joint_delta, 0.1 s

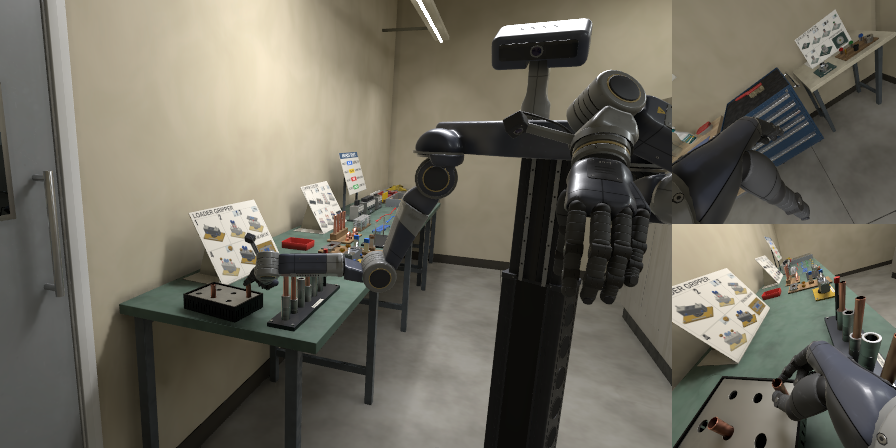R joints 56 31 -19 59 -51 -79 150, 322 -717 98, 21 -76 -61, -96 -26 0, 4, tips 15 33 124, 17 59 125, 6 44 71, -10 40 62, -21 40 56. L joints 57 95 -62 105 63 -98 69, 516 268 416, 13 -4 -99, -89 -45 -9, 96, tips 15 12 123, 21 -106 124, 4 -106 125, -13 -107 122, -28 -104 102. Torso joints 667. Base. Camera 1027 432 561, -67 -72 -20, -73 68 3

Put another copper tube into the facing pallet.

R502505507546506474455496t501508498i501493498m500500498r500500497l501500499 B500500500
